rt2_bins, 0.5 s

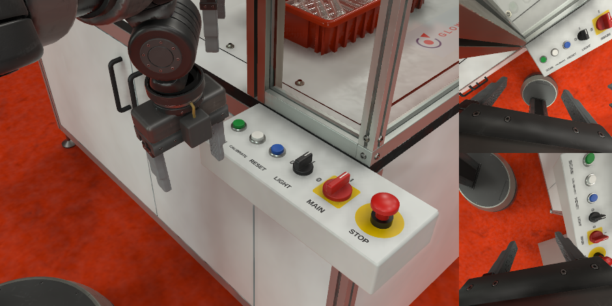R 509 -79 107, 4 12 -99, 76 64 10, 77. L 522 179 186, 0 0 -100, 0 -100 0, 110. Camera 617 -609 573, -8 77 -64, 100 7 -3

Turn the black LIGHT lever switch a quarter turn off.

0 162 154 117 137 130 62 95 128 128 128 128 128 128 0
